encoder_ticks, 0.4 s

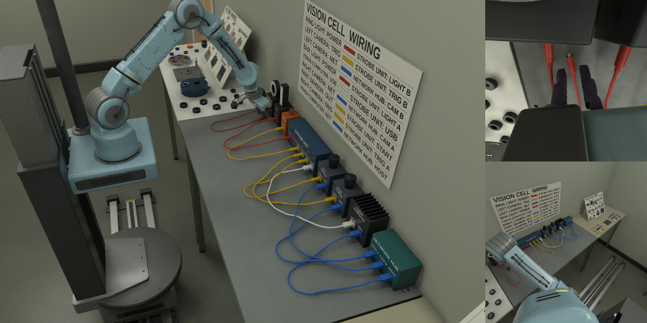R joints -21 48 -13 100 30 20 -38, 636 126 37, 30 8 -95, 25 -97 0, 19. Torso joints 512. Base. Camera 165 -1224 863, 22 76 -61, 96 -29 -1
1806,2592,1895,3190,2393,2279,1614,19,512,0,0,2048

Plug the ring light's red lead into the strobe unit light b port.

1822,2612,1916,3182,2398,2260,1603,20,512,0,0,2048
